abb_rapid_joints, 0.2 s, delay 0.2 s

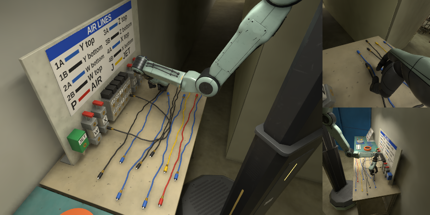R joints -33 17 77 -36 -105 141, 570 142 53, 38 -2 -92, -28 -96 -9, 10, tips 22 36 129, 23 78 131, 8 53 89, -13 49 79. Torso joints 794. Base. Camera -316 602 762, 66 -36 -66, -48 -88 0
MoveAbsJ [-32.8,17.3,77.0,-36.5,-105.4,140.9], vmax, fine, tool0;
g_MoveTo 10.1;
Set_thumb [21.7,36.0,128.8];
Set_index [23.4,77.7,131.0];
Set_middle [8.1,52.8,89.4];
Set_ring [-13.4,48.7,79.4];
Set_torso [793.7];
Set_base [0.0,0.0,0.0];

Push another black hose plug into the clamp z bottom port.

MoveAbsJ [-29.6,18.8,73.8,-34.9,-107.5,149.2], vmax, fine, tool0;
Set_thumb [21.8,36.0,128.8];
Set_index [23.4,77.5,131.0];
Set_middle [8.1,52.8,89.6];
Set_ring [-13.4,48.9,78.6];
Set_base [0.2,0.0,0.0];
